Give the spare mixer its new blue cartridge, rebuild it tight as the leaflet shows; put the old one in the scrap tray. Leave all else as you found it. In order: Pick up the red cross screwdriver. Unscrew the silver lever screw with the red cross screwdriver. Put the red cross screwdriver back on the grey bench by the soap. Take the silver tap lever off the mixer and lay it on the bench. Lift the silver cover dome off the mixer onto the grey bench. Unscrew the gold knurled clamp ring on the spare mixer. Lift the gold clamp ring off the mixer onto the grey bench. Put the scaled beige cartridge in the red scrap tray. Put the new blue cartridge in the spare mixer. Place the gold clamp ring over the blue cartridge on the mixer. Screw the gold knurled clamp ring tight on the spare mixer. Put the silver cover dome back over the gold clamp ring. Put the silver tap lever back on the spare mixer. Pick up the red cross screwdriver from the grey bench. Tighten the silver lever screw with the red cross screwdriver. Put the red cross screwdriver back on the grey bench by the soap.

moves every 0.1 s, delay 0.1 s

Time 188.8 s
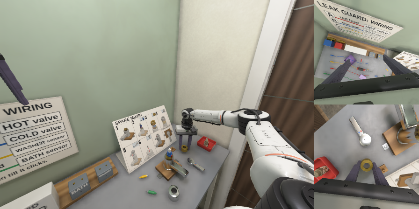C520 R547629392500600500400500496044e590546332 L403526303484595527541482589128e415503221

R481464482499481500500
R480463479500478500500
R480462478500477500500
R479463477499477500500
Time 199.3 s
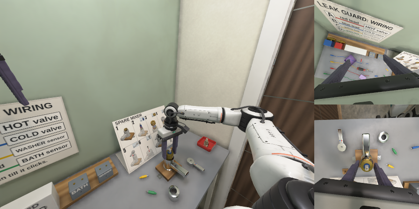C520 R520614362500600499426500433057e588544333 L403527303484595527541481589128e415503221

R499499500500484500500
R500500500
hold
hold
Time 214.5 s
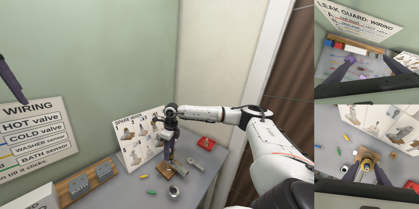C520 R519614362499600501532500595057e588543333 L403526303484595527541481589128e416503221

R500500500500447500500
R500500500500447500500
R501500500500446499500
R500500501500446500500e499497500
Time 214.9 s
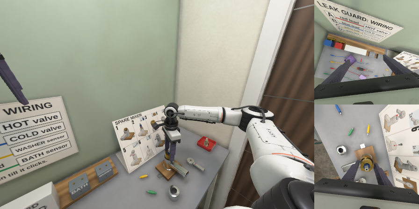C520 R519614362499600500462499592057e589544333 L403526303484595527541481589128e416502221

R500501501500447500500
R500500500500447500500
R500501499500447500500
R500500500500447500500
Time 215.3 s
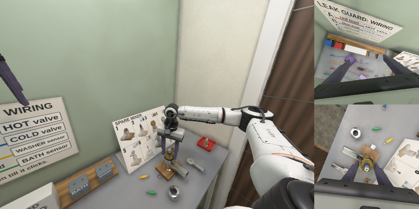C520 R519615362499600500403499525057e589544332 L403527303484595527541481589128e415503221

R500500500500447499500
R500500500500447499500
R500500500500448500500
R500500500500458500500e500497500 Le501500500
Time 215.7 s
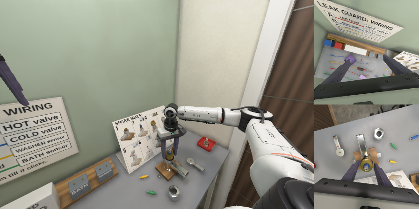C520 R519615362500600500411500455057e588545333 L403527303484595527541481589128e415503221

R500500500500470500500
R500500500500484500500
R500500500
hold
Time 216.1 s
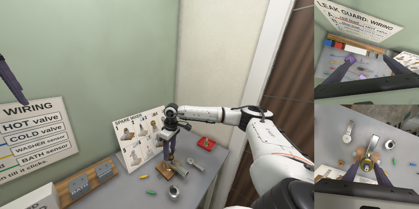C520 R520614362500600500441500419057e588544333 L403527303484595527541481589128e415503221

hold
R500500500500500500477
hold
hold
hold
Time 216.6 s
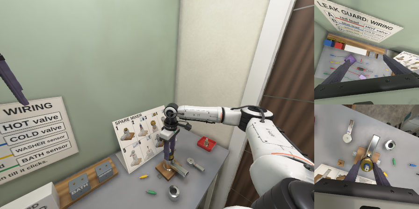C520 R520614362500600500442500419045e588544333 L403527303484595527541481589128e415503221

R500500500500502500500
R500500500500512500500
R500500500500524500500
R500500500500537500500
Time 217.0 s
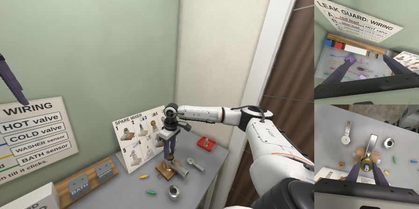C520 R519614362500600499432500427045e588544333 L403527303484595527541481589128e415503221

R500500500500548500500
R500500500500552500500
R500500500500553500500
R501500500500554500500
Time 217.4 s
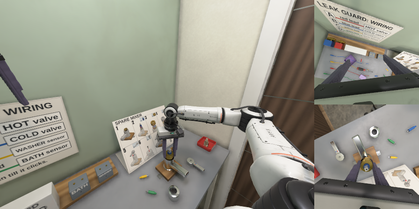C520 R519614362500600500400500501044e588544333 L403527303484595527541481589128e415503221

R501500500500553500500e500497500 Le501500500
R501500500500553500500e500496500
R500500500500554500500
R500500500500554500500
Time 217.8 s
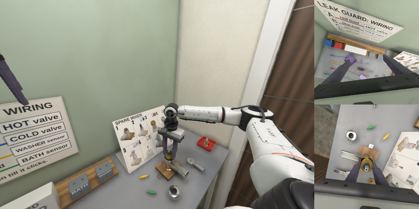C520 R519614362499600500426500567044e588543333 L403527303484595527541481589128e416502220

R501500500500553500500
R501500500500553500500
R501500500500553500500
R501500500500553500500
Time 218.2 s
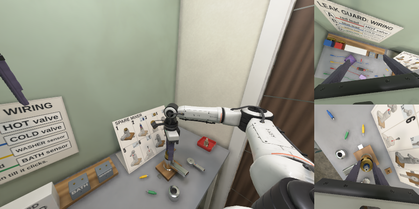C520 R519615362500600500498500600044e588544333 L403527303484595527541481589128e415502220

R501500500500554500500
R501500500500554500500e500497500 Le501500500
R501500499500553500500e500496500
R501500499500553500500 Le500503502
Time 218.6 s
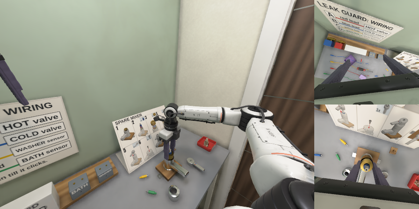C520 R519614363500600501572500569044e588543333 L403526303484595527541481589128e416502220

R501500499500554500500
R501500499500554500500
R501500499500553500500
R500500499500553500500
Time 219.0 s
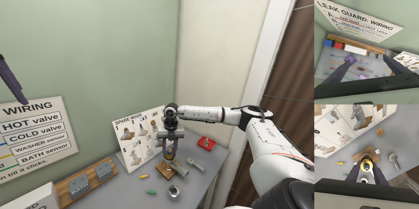C520 R519614363500600500600500494044e588543333 L403526303484595527541481589128e416503221

R500500499500553500500e500497499
R500500499500553500500
R500500499500553500500
R500500499500554500500
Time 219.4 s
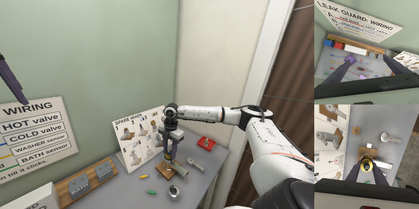C520 R520614363501600500564500423044e588543333 L403526303484595527541481589128e415503221

R500500499500552500500
R500500500500542500500
R500500500500530500500
R500500500500516500500
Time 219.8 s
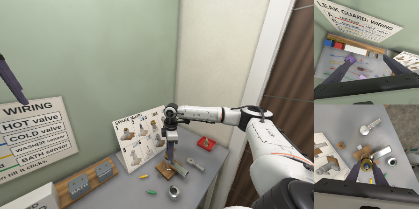C520 R520614362500600500494500400044e588544333 L403526303484595527541481589128e415503221

hold
hold
R500500500500500500515
R500500500500500500513
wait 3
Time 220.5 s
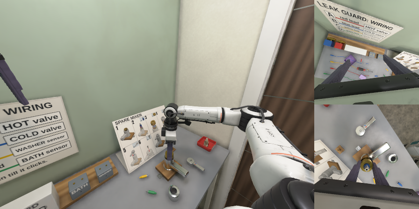C520 R520614362500600500490500401048e588544333 L403526303484595527541481589128e415503221

hold
R500500500500498500500
R500500500500488500500
R500500500500477500500
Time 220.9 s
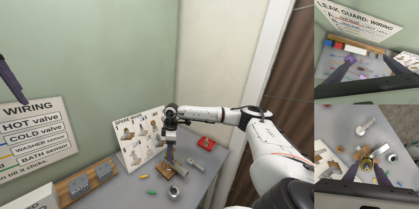C520 R520614362500600500491500400057e588544333 L403526303484595527541481589128e415503221

R500500500500463500500e500497499
R500500500500452500500e500497500
R500499500500448500500e500499500
R500500500500447500500
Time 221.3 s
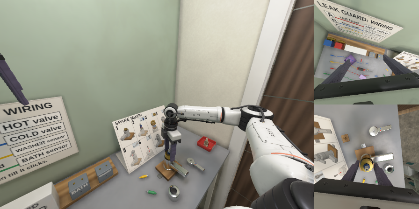C520 R520615363501600500544500410057e588543333 L403526303484595527541481589128e415503221

R500500500500446500500
R500500500500446500500
R500500500500447500500
R501500500500447500500
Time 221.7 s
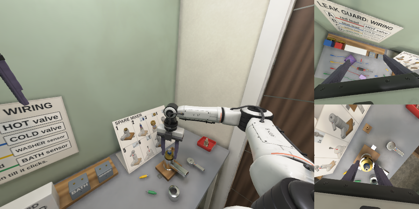C520 R519614363501600500596500471057e588544333 L403526303484595527541481589128e415503221

R500500500500447500500
R500500500500447500500e500498499
R500500500500447500500e501497499
R500500500500447500500e501498499
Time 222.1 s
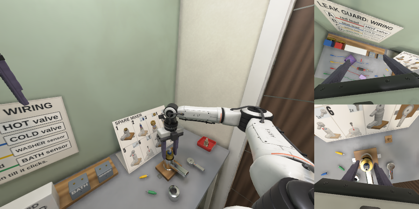C520 R519615363500600500587499550057e588544333 L403527303484595527541481589128e415503221

R500500500500447500500
R499500500500446500500
R500500500500446500500
R500500500499447500500
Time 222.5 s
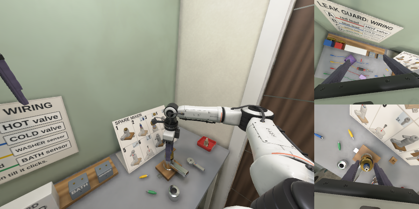C520 R519614362500600501522499598057e588543333 L403526303484595527541481589128e415503221

R500500500499447500500
R500500500500447500500
R500501500500447500500
R500500500500447500500e500497499
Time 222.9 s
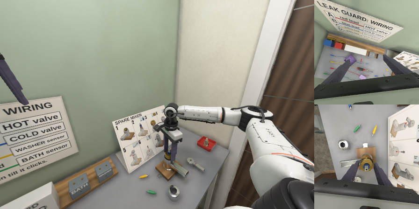C520 R519614362500600500444500583057e588544333 L403526303484595527541481589128e415503221

R500500500500447500500
R500500500500447500500
R500500500500447500500
R500500500500446500500
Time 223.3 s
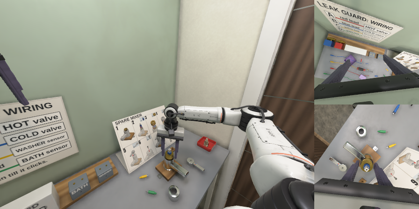C520 R519615362500600500400500505057e588544333 L403527303484595527541481589128e415503221

R500500500500446500500
R500499500500449500500
R500500500500459500500
R500500500500470500500
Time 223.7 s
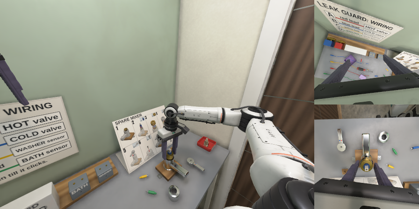C520 R519615362500600499426499433057e588544333 L403527303484595527541481589128e415503221

R500500500500484500500
hold
hold
R500500500500500500477
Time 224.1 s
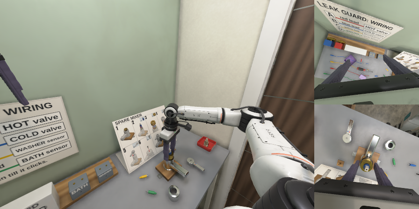C520 R520615362500600499441499419057e588544333 L403526303484595527541481589128e415503221

hold
hold
hold
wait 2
R500500500500502500500
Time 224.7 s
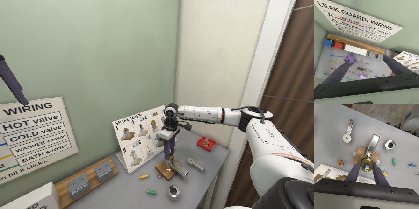C520 R520615362500600499442499419045e588544333 L403526303484595527541481589128e415503221

R500500500500511500500e500496500 Le501500500
R500500500500523500500
R500500500500537500500
R500500500500547500500
